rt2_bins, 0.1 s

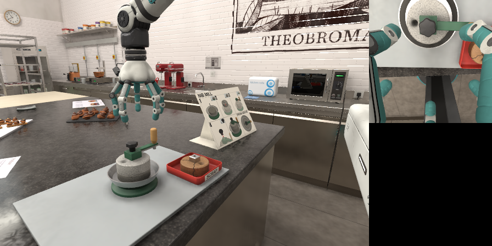R 678 -4 271, 0 0 -100, -88 -48 -1, 122, tips 0 -70 147, 65 -21 147, 40 56 147, -40 56 147, -66 -21 147. Camera 229 457 411, 51 -82 -27, -85 -53 -1

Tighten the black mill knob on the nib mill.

0 125 128 129 127 129 130 25 128 125 128 131 127 128 130 131 128 126 130 128 125 127 128
